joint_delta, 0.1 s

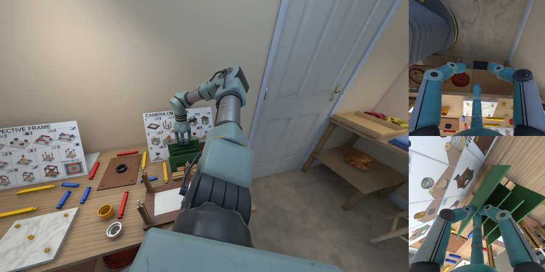R joints 17 111 -48 89 -87 73 26, 262 -672 142, 0 0 -100, -43 90 0, 2, tips 0 -11 147, 6 5 147, -6 5 146. L joints 86 38 -79 106 -133 122 86, 482 170 182, 0 0 -100, 50 87 0, 49, tips 0 33 147, 28 -16 146, -28 -16 147. Torso joints 328. Base. Head -80 35. Camera 40 -90 620, 14 -81 -58, -98 -17 0

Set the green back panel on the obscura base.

R496541538492517557459498t500513493i487491491m513492491 L500501500500500500500499t500501500i500500499m500500500 B500500500
